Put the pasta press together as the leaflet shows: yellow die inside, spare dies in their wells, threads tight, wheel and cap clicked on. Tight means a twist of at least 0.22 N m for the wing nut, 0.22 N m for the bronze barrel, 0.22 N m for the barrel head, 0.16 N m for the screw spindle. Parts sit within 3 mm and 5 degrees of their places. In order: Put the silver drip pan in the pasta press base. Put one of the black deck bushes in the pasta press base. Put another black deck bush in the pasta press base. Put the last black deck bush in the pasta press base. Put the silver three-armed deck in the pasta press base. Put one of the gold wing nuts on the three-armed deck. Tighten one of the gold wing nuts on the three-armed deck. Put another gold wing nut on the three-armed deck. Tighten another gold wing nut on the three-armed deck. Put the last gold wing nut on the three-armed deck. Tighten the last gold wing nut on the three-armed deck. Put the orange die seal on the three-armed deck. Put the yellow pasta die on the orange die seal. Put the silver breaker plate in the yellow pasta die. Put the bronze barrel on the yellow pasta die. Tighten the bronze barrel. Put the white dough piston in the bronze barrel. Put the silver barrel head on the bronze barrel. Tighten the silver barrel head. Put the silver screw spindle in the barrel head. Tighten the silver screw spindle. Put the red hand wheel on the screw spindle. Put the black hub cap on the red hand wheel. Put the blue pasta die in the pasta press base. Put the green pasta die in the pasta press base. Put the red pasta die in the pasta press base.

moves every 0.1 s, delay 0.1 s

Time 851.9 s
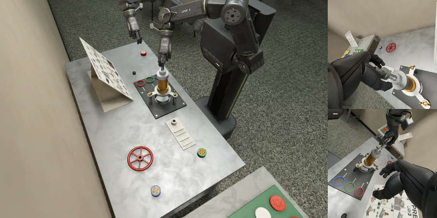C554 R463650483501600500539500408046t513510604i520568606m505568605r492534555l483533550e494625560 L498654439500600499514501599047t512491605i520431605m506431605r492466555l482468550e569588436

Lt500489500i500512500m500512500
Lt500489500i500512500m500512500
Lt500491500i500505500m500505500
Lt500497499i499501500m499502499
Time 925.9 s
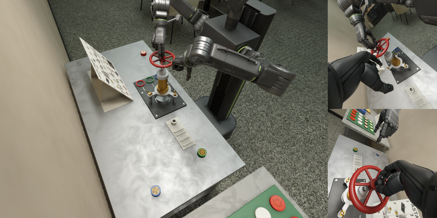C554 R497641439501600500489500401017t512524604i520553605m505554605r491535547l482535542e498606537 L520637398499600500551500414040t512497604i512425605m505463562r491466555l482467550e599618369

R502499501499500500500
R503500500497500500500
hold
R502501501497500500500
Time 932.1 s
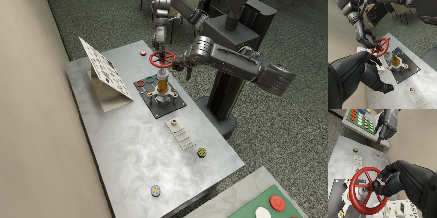C554 R498639439501600500489501401021t512521605i520555605m505554605r492533555l482533550e498606536 L520637398499600500551500414040t512497604i512425605m505463562r491466555l482467550e599618369

Rt500505500i500495500m500495500
Ri500495500m500495500
Rt500505500i500495500m500495500
Rt500505500i500495500m500495500
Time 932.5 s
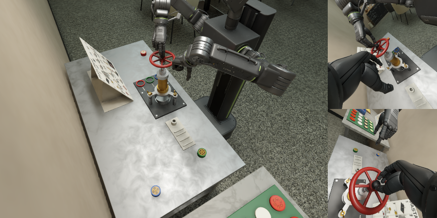C554 R498639439501600500489501401010t513526605i520550605m505548605r492533555l482533550e498606536 L520637398499600500551500414040t512497604i512425605m505463562r491466555l482467550e599618369

Rt500505500i500495500m500495500
Rt500505500i500495500
Rt500506500
Rt500503499i500498499
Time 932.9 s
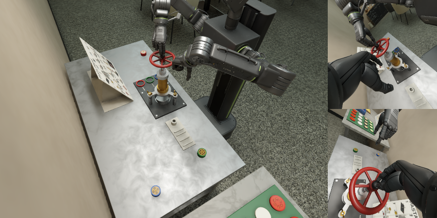C554 R498639439501600500489501401000t513532605i520544606m505543605r492533555l482533550e498606536 L520637398499600500551500414040t512497604i512425605m505463562r491466555l482467550e599618369

Rt501508497i499495498m500496498r500500499
Rt501514494i498493497m499493496r500500498l500501498
Rt502521491i497490496m499490494r500500497l501500498
Ri497490496l501500498
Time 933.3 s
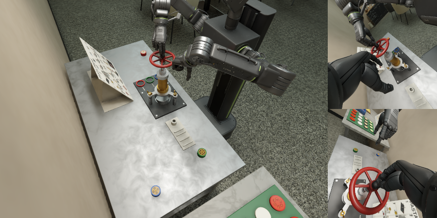C554 R498639439501600500489500401000t513536604i520542605m505541605r492533555l482533549e498606536 L520637398499600500551500414040t512497604i512425605m505463562r491466555l482467550e599618369

Rr500500498l500500498
Rr500500498l500500498
R500500501r500500498l500500498
R499501502r500500498l500501498
R499502502t503516492r500500498
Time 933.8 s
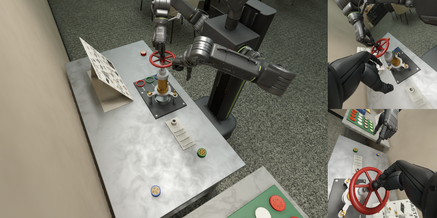C554 R498640439501600500489501401000t512539603i519542605m503540604r492533551l482533546e498606536 L520637398499600500551500414040t512497604i512425605m505463562r491466555l482467550e599618369

R500503502r500500498l500501498
R501503501r500501498
R501504501l500501499
R501505501l500501499
Rr500501499
R500507501
Rr500501499
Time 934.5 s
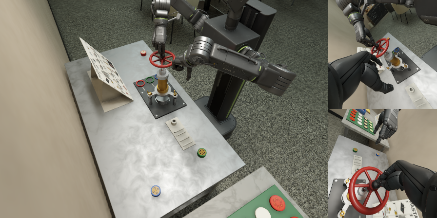C554 R498640439501600500488500401000t512539603i519541605m503540604r492535547l482535543e498606536 L520637398499600500551500414040t512497604i512425605m505463562r491466555l482467550e599618369

R500508502r500501499
R500509502
R500510502r499501500
R500511502
R500500502
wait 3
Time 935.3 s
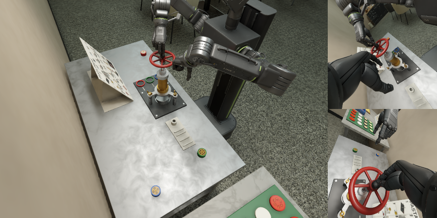C554 R498640439501600500488500401000t512539603i519541605m503540604r491536547l482535543e498607536 L520638398499600500551500414040t512497604i512425605m505463562r491466555l482467550e599618369

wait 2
R501499502
R501497501t503514493i498491496m501493496
Rt502506496i500498498m501499498r500500501l500500501
R501497501t501490501i501511501m501512501r501498505l501498505
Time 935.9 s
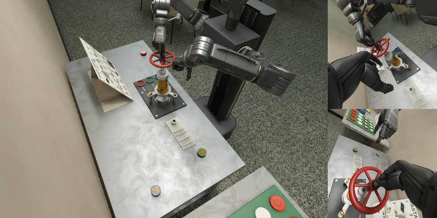C554 R498640439501600500488501401000t512539603i519541605m504540604r491536547l482535543e498607536 L520637398499600500551500414040t512497604i512425605m505463562r491466555l482467550e599618369

Rt500479501i501519500m501518501l501498504
Rt499478502m500515501r500499506l501498505
Ri499513500m500513501
Ri499506500r500500503l500500502
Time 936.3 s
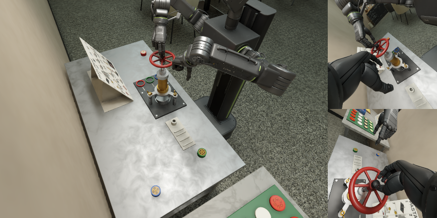C554 R498639439501600500489501401021t513523604i521557605m505555605r492534552l482533547e498606536 L520637398499600500551500414040t512497604i512425605m505463562r491466555l482467550e599618369

Rm500505500l500500501
Rl500500501
hold
R501500501
R501504501
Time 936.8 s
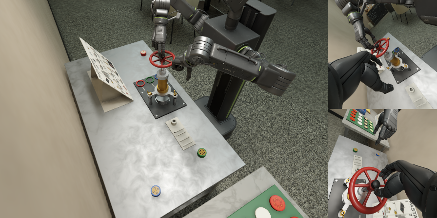C554 R498639439501600500489501401034t512516604i520563605m505563605r492534555l482533550e498606536 L520637398499600500551500414040t512497604i512425605m505463562r491466555l482467550e599618369

R501509501
R501512501
R501512502
R501510501
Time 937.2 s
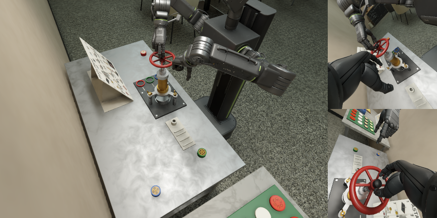C554 R498642439501600500489501401034t512516604i520563605m505563605r492534555l482533550e497607536 L520637398499600500551500414040t512497604i512425605m505463562r491466555l482467550e599618369

R500507501
hold
hold
hold
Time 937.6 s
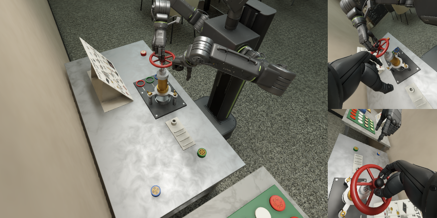C554 R498644439501600500489500401034t512516604i520563605m505563605r492534555l482533550e497608536 L520637398499600500551500414040t512497604i512425605m505463562r491466555l482467550e599618369

Rt500503500i500497500m500497500
Rt500505500i500495500m500495500
Rt500505500i500495500
Rt500505500i500494500m500495500
Rt500504500i500494500m500495500
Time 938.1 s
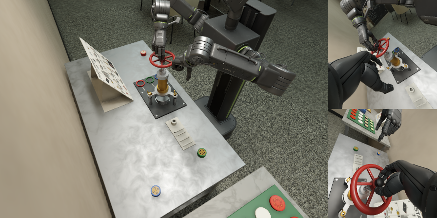C554 R498644439501600500489500401025t512520604i520558605m505558605r492534555l482533550e497608536 L520637398499600500551500414040t512497604i512425605m505463562r491466555l482467550e599618369

Rt500504500i500494500m500495500
Rt500499500i500494500m500495500
R501500501i500499500m500495500
Rt500502500i499497499m500499500
Rt501510498i499495498m500498499r500500499l500500499
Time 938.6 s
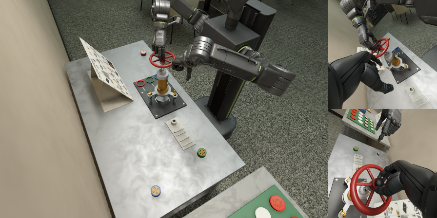C554 R498644439501600500488500401020t512520605i520553606m505552606r492534555l482533550e497608536 L520638398499600500551500414040t512497604i512425605m505463562r491466555l482467550e599618369

Rt502516496i499492498m500496498r500500497l500500498
Rt502514497i499493498
Rt501512497m500495498l501500498
Ri499492498r500500498l501501498
Rr500500498
Rr500500498l500500498
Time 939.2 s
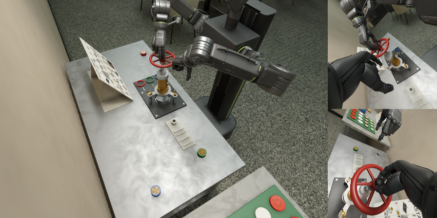C554 R498644439501600500488500401017t512523605i521553606m505552605r492534551l483533546e497608536 L520637398499600500551500414040t512497604i512425605m505463562r491466555l482467550e599618369

hold
Rr500500498l500500498
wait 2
R501499501r500501498l500501499
R501498501
hold
R501497501
hold
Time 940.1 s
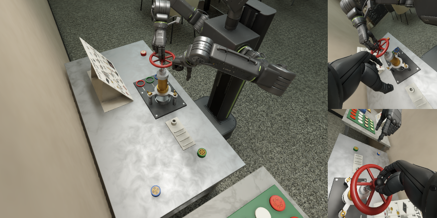C554 R498644439501600500488501401017t512523605i521553606m505552605r492535548l482534543e497608536 L520638398499600500551500414040t512497604i512425605m505463562r491466555l482467550e599618369

R501497502r499501499l500501499
R501497501t502513496i498492497m500494497
R501499501t502516495i498490497m500493497
Rr500501500
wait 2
R501499501
hold
Rt501509497i498495498m500496498
Rt500501500i500499500m500499500
Rt500499500i500501500m500501500
Rt500499500i500502500m500502500
Rt500499500i500502500m500502500
Rt500498500i500503500m500503500
Rt500493500i500509500m500508500r500500501l500499501
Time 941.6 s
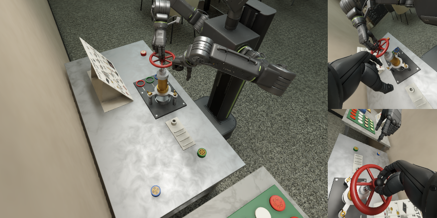C554 R498644439501600500488500401021t513521605i521555606m506554605r492536547l482535543e497608536 L520637398499600500551500414040t512497604i512425605m505463562r491466555l482467550e599618369

Rt500493500i499509499m500509500r500498505l500498504
Rt500496500r500499503l500499503
Rr500498505l501498503
Rr500499504l500499504
